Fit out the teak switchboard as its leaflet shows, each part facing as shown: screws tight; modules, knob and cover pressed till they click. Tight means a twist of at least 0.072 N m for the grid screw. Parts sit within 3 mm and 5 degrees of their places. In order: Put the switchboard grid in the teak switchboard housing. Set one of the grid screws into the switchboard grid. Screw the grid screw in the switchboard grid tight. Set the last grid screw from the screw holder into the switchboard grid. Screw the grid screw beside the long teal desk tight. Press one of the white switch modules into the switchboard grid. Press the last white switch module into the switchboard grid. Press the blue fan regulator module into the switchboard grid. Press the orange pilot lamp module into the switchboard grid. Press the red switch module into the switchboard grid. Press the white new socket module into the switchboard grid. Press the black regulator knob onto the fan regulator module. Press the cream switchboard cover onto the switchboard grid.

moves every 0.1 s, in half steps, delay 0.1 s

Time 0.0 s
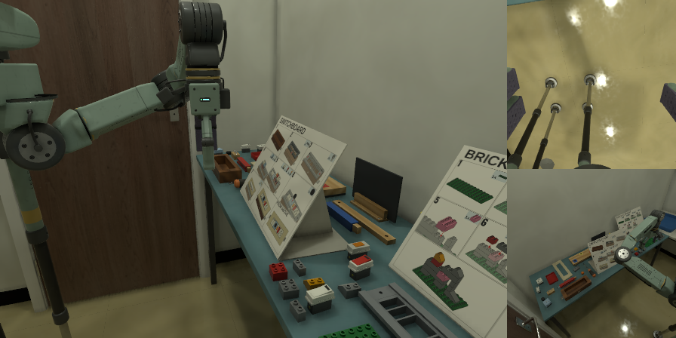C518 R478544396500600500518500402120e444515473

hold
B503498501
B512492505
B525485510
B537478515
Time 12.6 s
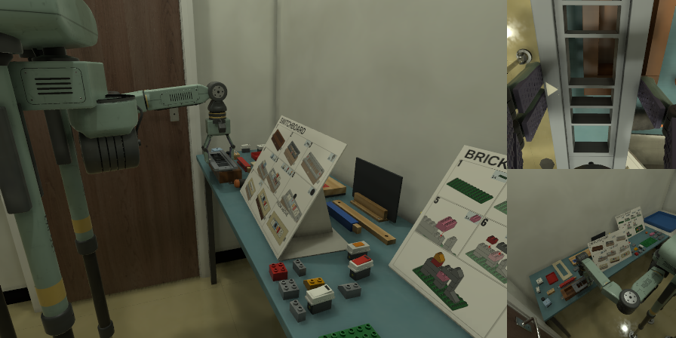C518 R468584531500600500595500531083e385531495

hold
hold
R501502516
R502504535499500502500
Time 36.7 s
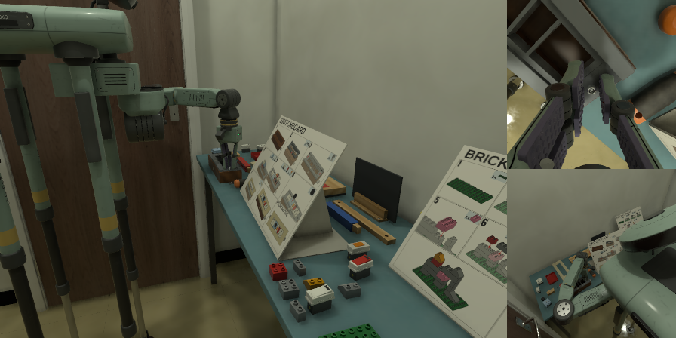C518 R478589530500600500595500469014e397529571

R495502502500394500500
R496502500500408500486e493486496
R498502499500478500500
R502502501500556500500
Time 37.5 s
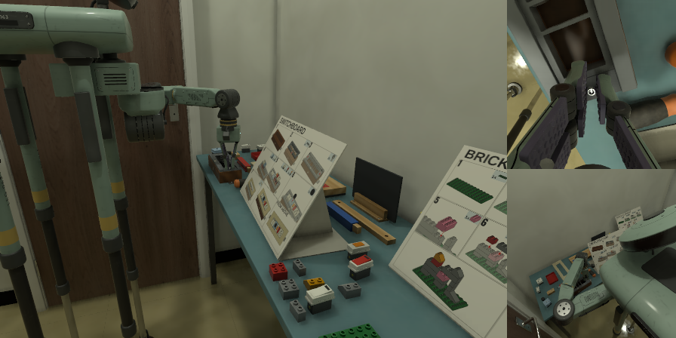C518 R478590531500600500599500486008e396529570

R504500497500606500500
R504500497500600500500
R501500498500564500500
hold
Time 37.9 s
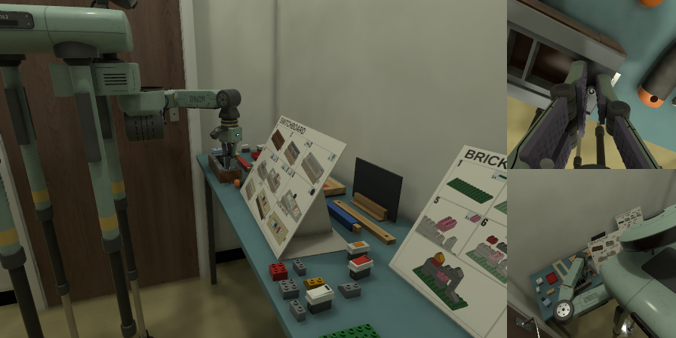C518 R479590530500600500564500423008e398534571

hold
hold
R497500501500456500514
R496500503500414500506
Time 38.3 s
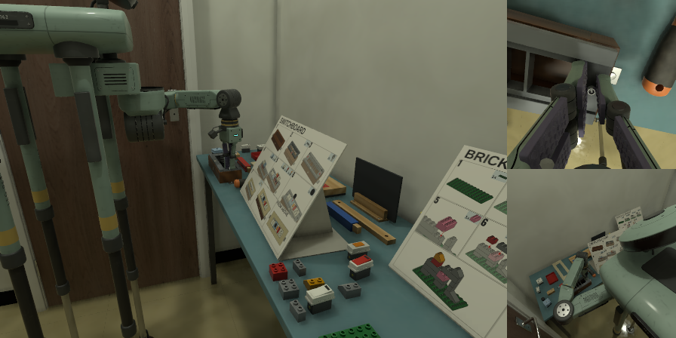C518 R479590530500600500554500416008e399534571

R494500503500396500500
R494502503500394500500
R495502502500394500500
R496502498500396500500
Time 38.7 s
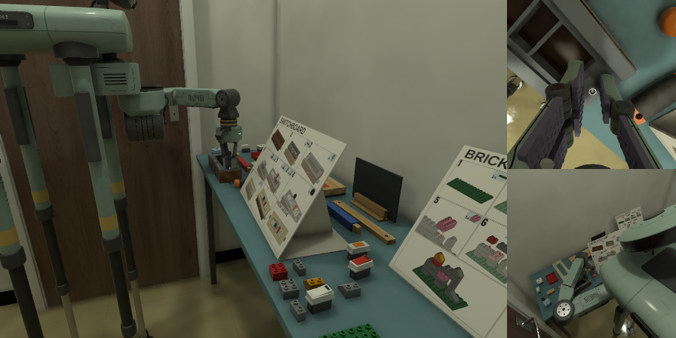C518 R478589531500600500595500470014e397530571

R496502498500396500500
R496502500500408500486
R498502499500480500500
R502502501500556500500
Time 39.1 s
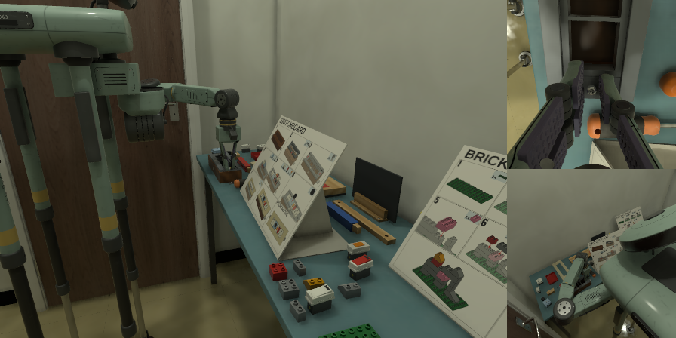C518 R477589530500600500592500540014e395524569

R506502501500596500500
R504500500500606500500
R505500498500608500500
R505500498500608500500
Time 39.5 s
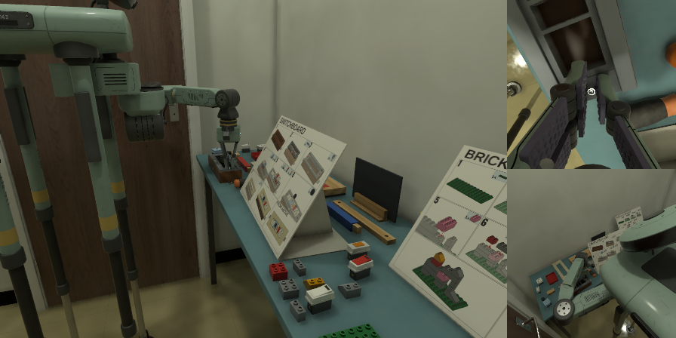C518 R478590531500600500599500487008e396528570

R504500497500606500500
R504500497500592500514
R500500500500522500506
R496500503500444500500
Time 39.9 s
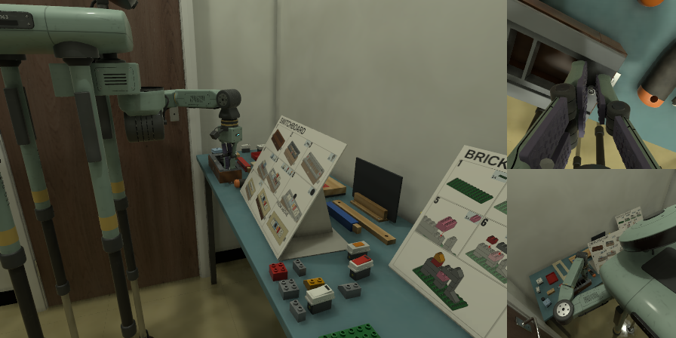C518 R479590530500600500565500424008e398533571

R496502503500402500500
R495502502500396500500
R495502502500392500500
R495502502500392500500e491482495
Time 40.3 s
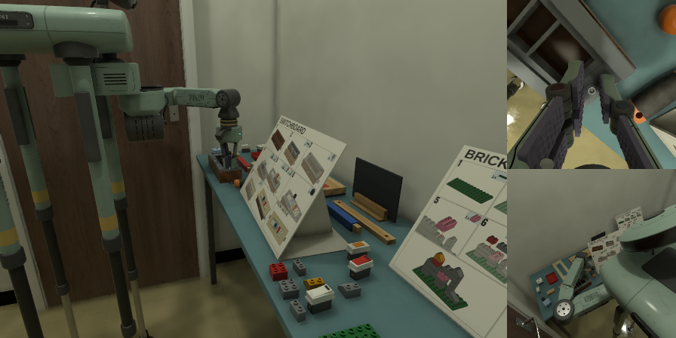C518 R478589530500600500595500468014e397529571

R496502500500392500500
R496502500500408500486
R498502499500480500500
R503502499500558500500
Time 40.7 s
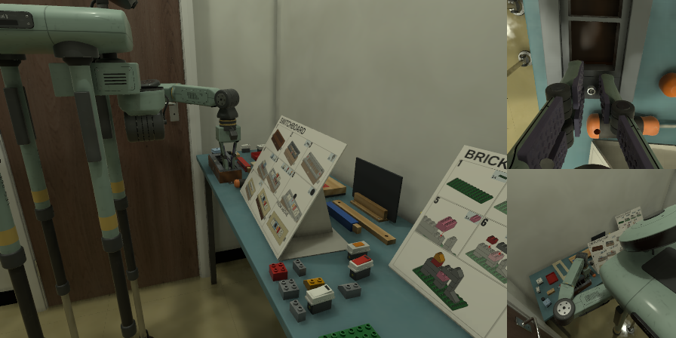C518 R477589531500600500591500541014e395525569

R506502501500598500500
R504502500500608500500
R505502498500608500500
R505502498500608500500
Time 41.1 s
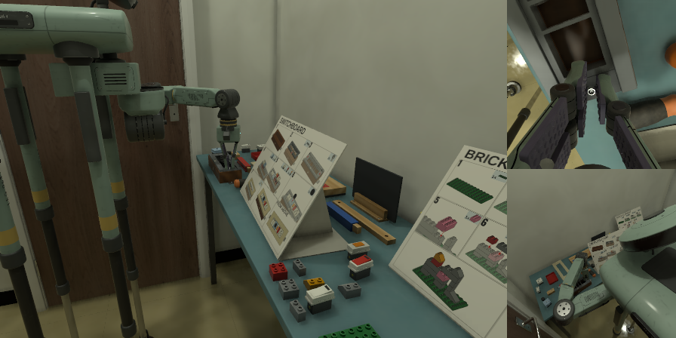C518 R478590531500600500599500488008e396529570

R505502496500608500500
R502502496500592500514
R500502500500520500506
R496502503500444500500
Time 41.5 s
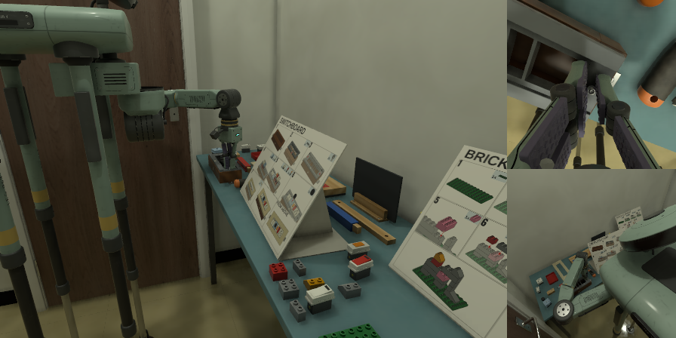C518 R479590530500600500565500424009e398533571

R495502502500404500500
R495502502500396500500
R496502500500394500500
R496502500500394500500
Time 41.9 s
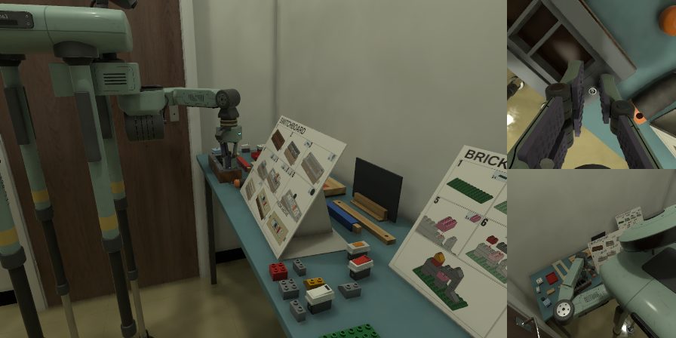C518 R478589531500600500595500468014e397530571

R496502500500394500500
R495502502500408500486
R497502501500476500500
R502502501500554500500
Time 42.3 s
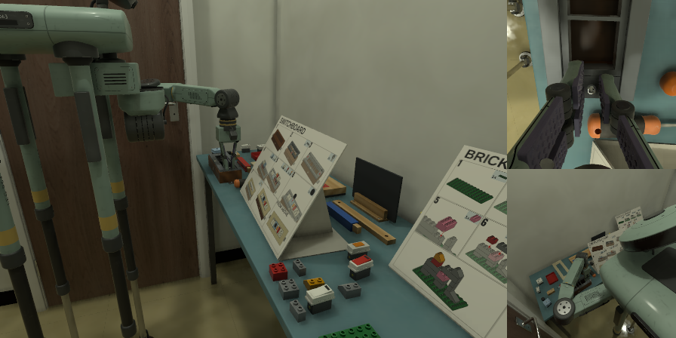C518 R477589530500600500592500540013e396524569

R504502500500598500500
R505502498500608500500
R505502498500610500500
R505502498500610500500e508532506
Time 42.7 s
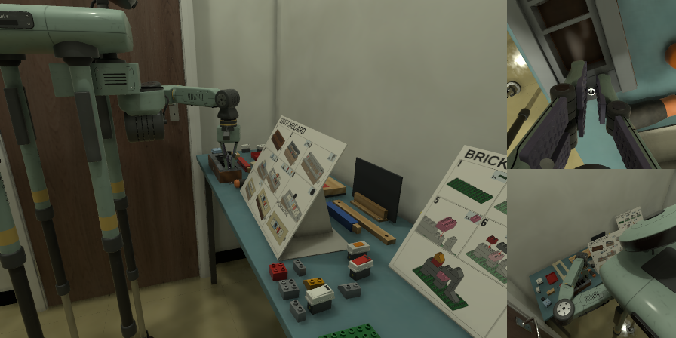C518 R478590531500600500599500488008e396528570

R505502496500610500500
R503502495500602500500
R502502496500564500500
R500502500500528500500
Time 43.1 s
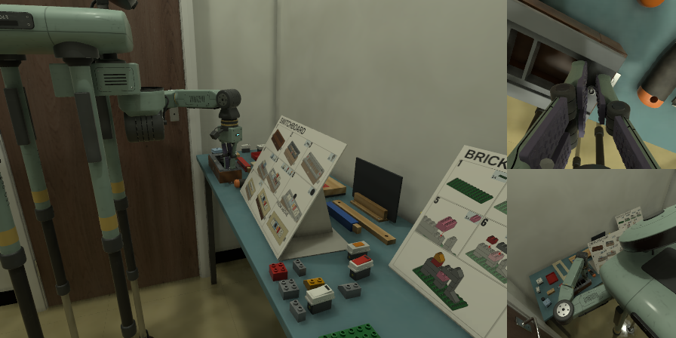C518 R479590530500600500564500423008e398534571

hold
hold
R497502501499458502514
R496502503499416502506
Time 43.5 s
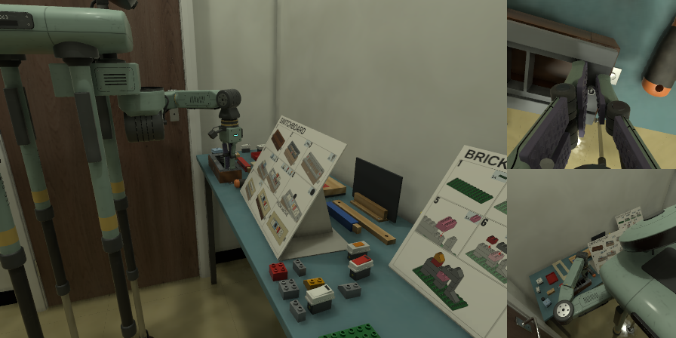C518 R479590530500600500555500416008e399534571

R494502503500394500500
R494502503500394500500
R495502502500394500500
R496502500500396500500
